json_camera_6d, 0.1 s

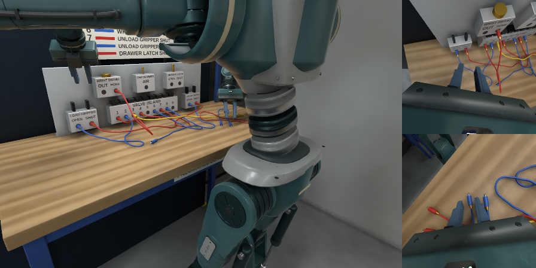R 132 -81 1012, 2 98 -20, -100 0 -7, 26. L -367 -172 705, -19 57 80, 96 -8 28, 26. Base. Camera 345, 3 -93 -38
{"right": {"position": [0.132, -0.081, 1.012], "rotation": [0.071, -0.198, -0.978, -0.997, 0.003, -0.073], "gripper": 0.026}, "left": {"position": [-0.367, -0.172, 0.705], "rotation": [-0.225, -0.816, 0.532, 0.956, -0.079, 0.282], "gripper": 0.026}, "base": [0.000, 0.000, 0.000]}

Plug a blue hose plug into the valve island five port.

{"right": {"position": [0.133, -0.065, 1.014], "rotation": [0.070, -0.163, -0.984, -0.997, 0.004, -0.071], "gripper": 0.026}, "left": {"position": [-0.367, -0.172, 0.705], "rotation": [-0.225, -0.816, 0.532, 0.956, -0.079, 0.282], "gripper": 0.026}, "base": [0.000, 0.000, 0.000]}
